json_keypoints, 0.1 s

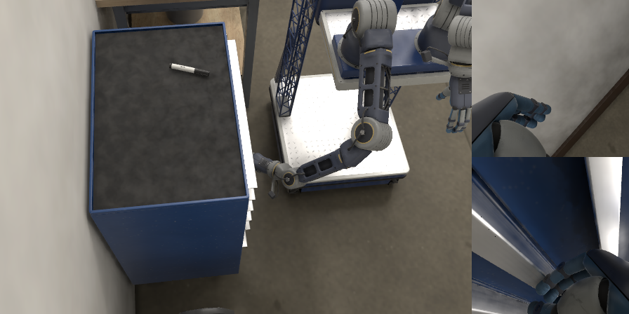R 417 -526 64, -42 -28 -87, -50 -72 47, 9, tips 13 28 105, 18 48 105, 3 51 105, -11 51 102. L 617 -73 663, 0 0 -100, -100 0 0, 81, tips 13 10 103, 18 -89 104, 3 -89 105, -11 -90 102. Camera 1254 -731 1745, -46 8 -88, 12 99 3
{"right": {"points": [467.7, -492.5, 168.3, 424.7, -515.1, 57.6, 410.3, -535.9, 71.2], "thumb": [12.8, 28.2, 104.5], "index": [17.7, 48.5, 104.5], "middle": [3.4, 50.6, 105.3], "ring": [-10.6, 50.9, 102.3]}, "left": {"points": [617.0, -73.1, 783.4, 566.4, -73.1, 663.5, 667.0, -73.1, 663.3], "thumb": [12.6, 10.3, 103.3], "index": [17.8, -89.0, 104.3], "middle": [3.4, -89.5, 105.3], "ring": [-10.6, -90.1, 102.1]}}

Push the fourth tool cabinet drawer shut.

{"right": {"points": [470.2, -469.4, 173.7, 437.2, -477.2, 53.5, 402.6, -527.2, 86.1], "thumb": [12.8, 10.6, 104.5], "index": [19.8, 81.7, 102.8], "middle": [3.4, 66.5, 105.4], "ring": [-10.6, 68.4, 102.3]}, "left": {"points": [616.8, -73.0, 783.4, 566.4, -72.9, 663.5, 667.0, -72.9, 663.4]}}
